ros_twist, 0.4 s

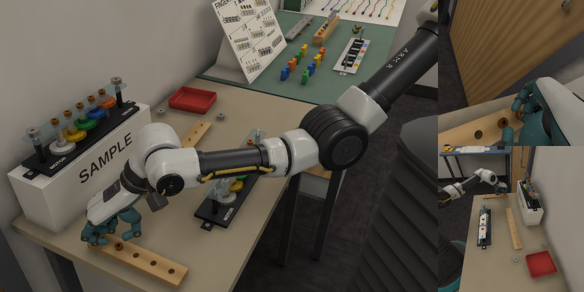R 662 -206 32, 0 0 -100, 100 -2 0, 14, tips 17 27 106, 17 67 108, 6 44 74, -10 41 66, -21 39 60. Base. Camera 605 302 608, -23 -77 -59, -96 28 0

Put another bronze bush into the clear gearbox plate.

twist: {linear: {x: -0.006, y: 0.003, z: -0.011}, angular: {x: -0.02, y: 0.01, z: 0.02}}
gripper: {position: 0.014}
thumb: {thumb_x: 0.000, thumb_y: 0.000, thumb_z: 0.000}
index: {index_x: 0.000, index_y: 0.000, index_z: 0.000}
middle: {middle_x: 0.000, middle_y: 0.000, middle_z: 0.000}
ring: {ring_x: 0.000, ring_y: 0.000, ring_z: 0.000}
little: {little_x: 0.000, little_y: 0.000, little_z: 0.000}
cmd_vel: {linear: {x: 0.000, y: 0.000}, angular: {z: 0.000}}
